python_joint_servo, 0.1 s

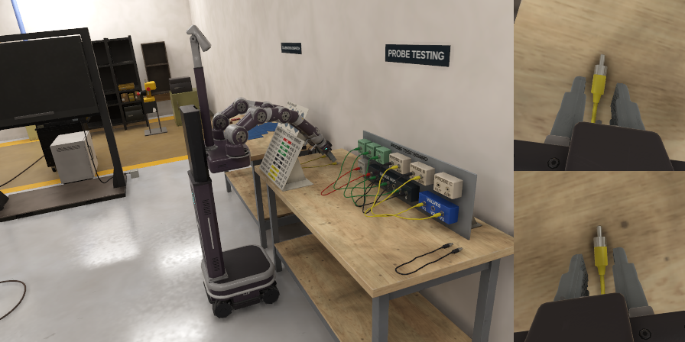R joints -14 61 27 44 -32 19 47, 689 -71 44, 54 -5 -84, -8 -100 0, 28. L joints -13 58 34 38 -29 21 44, 691 85 45, 54 6 -84, 10 -99 0, 28. Torso joints 737. Base. Camera -370 -2107 867, 25 90 -35, 95 -30 -10
right.servo_j([-0.248, 1.058, 0.472, 0.776, -0.563, 0.337, 0.817])
right.gripper.move(0.028)
left.servo_j([-0.226, 1.019, 0.589, 0.664, -0.514, 0.366, 0.762])
left.gripper.move(0.028)
torso.move(0.737)
base.move(0.000, 0.000, 0.000)

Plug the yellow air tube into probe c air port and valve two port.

right.servo_j([-0.246, 1.137, 0.435, 0.716, -0.560, 0.350, 0.814])
left.servo_j([-0.223, 1.108, 0.535, 0.610, -0.502, 0.384, 0.751])
